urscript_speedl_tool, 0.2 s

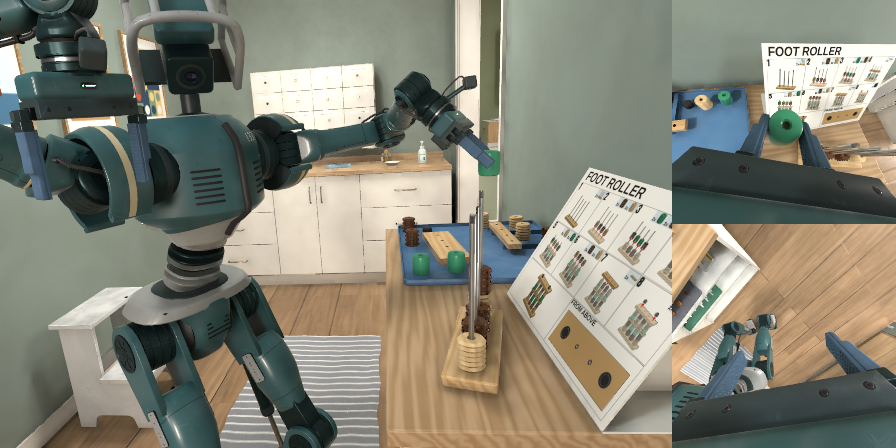R -292 62 535, 0 100 0, -58 0 -82, 110. L 296 116 894, 65 68 -34, -46 0 -89, 41. Base. Camera 408, -2 25 97, 100 7 0

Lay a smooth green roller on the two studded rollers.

speedl(in_tool([0.000, 0.000, 0.000, 0.00, 0.00, 0.00]), a=5) # right
rq_move(0) # right
speedl(in_tool([0.040, 0.203, -0.068, 0.18, -0.02, -0.15]), a=5) # left
rq_move(184) # left
set_base([0.000, 0.000, 0.00])
